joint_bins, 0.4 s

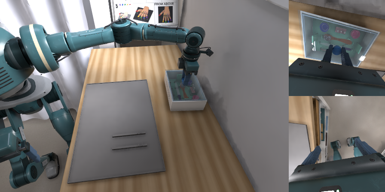R joints 88 5 -78 89 -92 102 -96, 413 54 91, 0 0 -100, 0 -100 0, 110. L joints -50 97 53 46 91 -95 27, 323 736 89, 0 0 -100, 91 -42 0, 27. Torso joints 268. Base. Camera 737 307 565, -62 33 -72, 46 89 1

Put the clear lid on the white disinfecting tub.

128 128 128 128 128 128 128 255 125 129 127 125 131 130 127 41 128 128 128 128
